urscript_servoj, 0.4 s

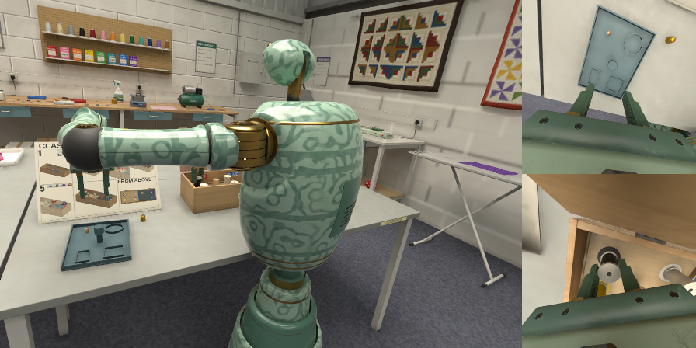R joints 64 17 -52 70 95 -126 82, 571 -155 902, 1 0 -100, 1 -100 0, 34. L joints 92 55 -87 89 -128 109 -25, 521 343 992, 0 0 -100, -41 -91 0, 52. Torso joints 340. Base. Camera -305 781 1368, 48 -82 -31, -84 -53 10
servoj([1.1239, 0.3044, -0.9067, 1.2233, 1.6644, -2.2020, 1.4341]) # right
rq_move(175) # right
servoj([1.6102, 0.9562, -1.5165, 1.5537, -2.2254, 1.8962, -0.4394]) # left
rq_move(135) # left
set_torso([0.340])
set_base([0.000, 0.000, 0.0000])

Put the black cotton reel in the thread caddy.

servoj([1.1097, 0.2942, -0.9061, 1.1964, 1.6296, -2.1679, 1.4000]) # right
rq_move(198) # right
servoj([1.6099, 0.9534, -1.5171, 1.5486, -2.2250, 1.8960, -0.4415]) # left
set_base([0.000, 0.000, 0.0001])
